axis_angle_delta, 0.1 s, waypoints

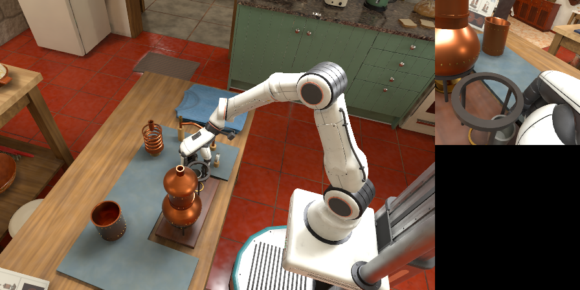R 575 -72 51, -15 32 -93, 87 50 3, 19, tips 21 37 177, 22 90 178, 10 64 89, -14 60 80, -31 59 72. Base. Camera 376 557 998, 12 -65 -75, -96 -27 7

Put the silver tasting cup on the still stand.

position: -0.1 0.0 -0.1; rotation: -0.32 -0.61 -0.72 0.3; gripper: 0.4; thumb: 0.0 0.8 -0.2; index: 0.1 -0.8 -0.2; middle: 0.0 0.0 0.0; ring: -0.1 0.0 0.1; little: 0.1 0.0 0.0
base: 0.0 0.0 0.0
